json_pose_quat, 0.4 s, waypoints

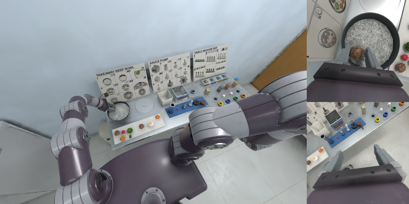R 103 -491 301, 58 -32 -75, -48 -88 1, 94. L 594 96 75, 4 -53 -85, -100 -7 0, 46. Base. Camera 8 -28 884, 52 -22 -83, -38 -92 0
{"right": {"position": [0.103, -0.491, 0.301], "rotation": [0.090, 0.906, -0.228, 0.345], "gripper": 0.094}, "left": {"position": [0.594, 0.096, 0.075], "rotation": [0.189, 0.704, -0.654, 0.202], "gripper": 0.046}, "base": [0.000, 0.000, 0.000]}

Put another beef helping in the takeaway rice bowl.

{"right": {"position": [0.103, -0.492, 0.301]}, "left": {"position": [0.553, 0.102, 0.105], "rotation": [0.181, 0.734, -0.614, 0.225]}}
